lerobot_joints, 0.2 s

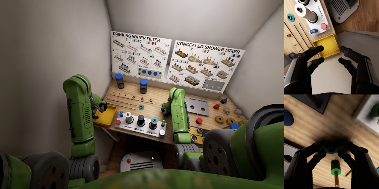R joints 8 -13 23 87 141 118 33, 411 -243 16, 0 0 -100, -17 99 0, 34, tips 18 -25 147, 18 25 147, -18 25 147, -18 -25 147. L joints 2 -41 77 82 105 165 59, 385 209 216, 0 0 -100, -72 69 0, 41, tips 19 29 147, 18 -28 146, -18 -28 147, -18 28 146. Torso joints 830. Base. Camera 99 -8 841, 51 -6 -86, -12 -99 0
{"right_j1.pos": 7.9, "right_j2.pos": -13.3, "right_j3.pos": 22.7, "right_j4.pos": 86.5, "right_j5.pos": 140.5, "right_j6.pos": 117.5, "right_j7.pos": 33.0, "right_grip.pos": 27, "right_thumb_x.pos": 18.2, "right_thumb_y.pos": -24.9, "right_thumb_z.pos": 146.8, "right_index_x.pos": 18.4, "right_index_y.pos": 24.8, "right_index_z.pos": 146.7, "right_middle_x.pos": -18.4, "right_middle_y.pos": 25.1, "right_middle_z.pos": 146.7, "right_ring_x.pos": -18.4, "right_ring_y.pos": -24.8, "right_ring_z.pos": 146.5, "left_j1.pos": 2.2, "left_j2.pos": -40.9, "left_j3.pos": 77.2, "left_j4.pos": 81.9, "left_j5.pos": 105.4, "left_j6.pos": 164.5, "left_j7.pos": 59.4, "left_grip.pos": 32, "left_thumb_x.pos": 18.9, "left_thumb_y.pos": 28.5, "left_thumb_z.pos": 146.6, "left_index_x.pos": 18.4, "left_index_y.pos": -28.4, "left_index_z.pos": 146.3, "left_middle_x.pos": -18.4, "left_middle_y.pos": -28.2, "left_middle_z.pos": 146.9, "left_ring_x.pos": -18.4, "left_ring_y.pos": 28.0, "left_ring_z.pos": 146.4, "t1.pos": 830.3, "forward.pos": 0.0, "left.pos": 0.0, "turn_left.pos": 0.0}

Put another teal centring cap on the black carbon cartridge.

{"right_j1.pos": 7.9, "right_j2.pos": -13.3, "right_j3.pos": 22.6, "right_j4.pos": 86.5, "right_j5.pos": 140.5, "right_j6.pos": 117.5, "right_j7.pos": 33.0, "right_grip.pos": 11, "right_thumb_x.pos": 18.2, "right_thumb_y.pos": -12.9, "right_thumb_z.pos": 146.8, "right_index_x.pos": 18.4, "right_index_y.pos": 13.8, "right_index_z.pos": 146.7, "right_middle_x.pos": -18.4, "right_middle_y.pos": 14.1, "right_middle_z.pos": 146.7, "right_ring_x.pos": -18.4, "right_ring_y.pos": -13.8, "right_ring_z.pos": 146.5, "left_j1.pos": 2.2, "left_j2.pos": -40.9, "left_j3.pos": 77.2, "left_j4.pos": 81.9, "left_j5.pos": 105.4, "left_j6.pos": 164.5, "left_j7.pos": 59.4, "left_grip.pos": 33, "left_thumb_x.pos": 18.9, "left_thumb_y.pos": 28.6, "left_thumb_z.pos": 146.6, "left_index_x.pos": 18.4, "left_index_y.pos": -28.5, "left_index_z.pos": 146.3, "left_middle_x.pos": -18.4, "left_middle_y.pos": -28.9, "left_middle_z.pos": 146.8, "left_ring_x.pos": -18.4, "left_ring_y.pos": 28.2, "left_ring_z.pos": 147.1, "t1.pos": 830.3, "forward.pos": 0.1, "left.pos": 0.0, "turn_left.pos": 0.0}
